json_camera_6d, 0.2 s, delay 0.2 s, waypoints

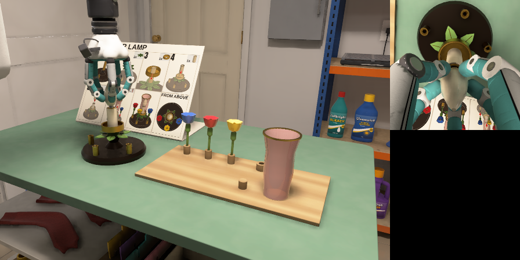R -216 -89 805, -1 95 32, -41 -30 86, 28, tips 0 -22 146, 20 -7 147, 12 17 147, -14 18 147, -21 -7 146. Base. Camera 338, 1 -95 -33
{"arm": {"position": [-0.216, -0.089, 0.805], "rotation": [-0.914, 0.124, -0.387, -0.406, -0.298, 0.864], "gripper": 0.028, "thumb": [0.000, -0.022, 0.146], "index": [0.020, -0.007, 0.147], "middle": [0.012, 0.017, 0.147], "ring": [-0.014, 0.018, 0.147], "little": [-0.021, -0.007, 0.146]}, "base": [0.000, 0.000, 0.000]}

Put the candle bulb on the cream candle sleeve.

{"arm": {"position": [-0.217, -0.089, 0.806], "rotation": [-0.986, -0.064, 0.153, 0.165, -0.319, 0.933], "gripper": 0.012, "thumb": [0.000, -0.013, 0.142], "index": [0.010, -0.004, 0.142], "middle": [0.006, 0.009, 0.142], "ring": [-0.008, 0.010, 0.143], "little": [-0.012, -0.004, 0.142]}, "base": [0.000, 0.000, 0.000]}
